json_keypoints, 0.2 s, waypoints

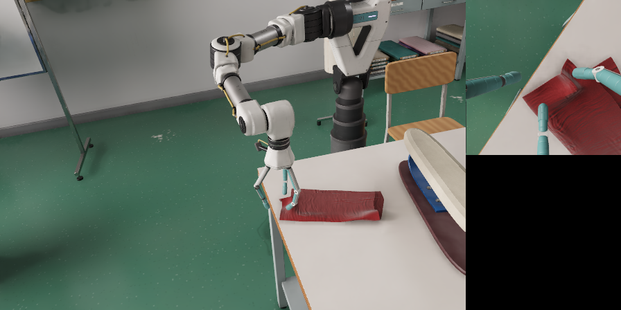R 581 -473 36, 1 -3 -100, -7 100 -3, 69, tips 0 -42 200, 46 27 200, -23 13 199. Base. Camera 1452 -664 787, -84 7 -53, 16 98 -13
{"arm": {"points": [580.4, -469.3, 156.1, 584.4, -517.5, 37.7, 578.4, -429.1, 34.7], "thumb": [0.0, -42.1, 199.6], "index": [46.0, 26.9, 199.7], "middle": [-23.3, 13.1, 199.3]}, "base": [0.0, 0.0, 0.000]}

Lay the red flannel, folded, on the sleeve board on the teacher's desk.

{"arm": {"points": [579.4, -469.4, 141.1, 583.6, -517.4, 22.7, 579.2, -429.2, 19.7], "thumb": [0.0, -42.3, 199.6], "index": [46.5, 26.3, 199.5], "middle": [-23.4, 13.0, 199.3]}}
